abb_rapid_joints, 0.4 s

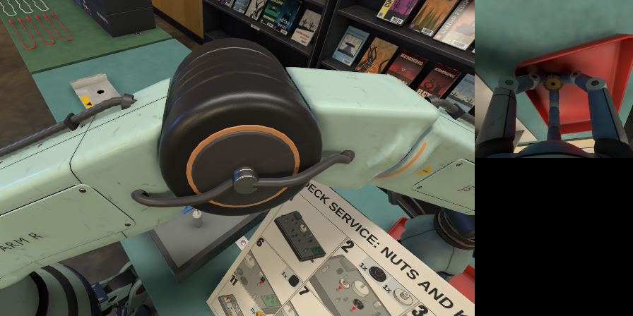R joints 38 48 56 7 67 9, 497 -400 819, 0 0 -100, 65 -76 0, 28, tips 0 -23 146, 18 11 146, -19 12 146. Torso joints 155. Base. Camera 138 -286 1295, 49 45 -75, 72 -69 6
MoveAbsJ [38.1,48.3,56.0,7.5,67.1,9.3], vmax, fine, tool0;
g_MoveTo 28.3;
Set_thumb [0.0,-23.4,146.3];
Set_index [17.9,11.0,145.9];
Set_middle [-18.7,11.6,146.3];
Set_torso [155.0];
Set_base [0.0,0.0,0.0];

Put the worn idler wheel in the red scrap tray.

MoveAbsJ [38.0,48.5,55.5,7.5,67.3,9.4], vmax, fine, tool0;
g_MoveTo 26.2;
Set_thumb [0.0,-24.5,146.3];
Set_index [19.0,11.0,146.0];
Set_middle [-19.7,11.5,146.3];
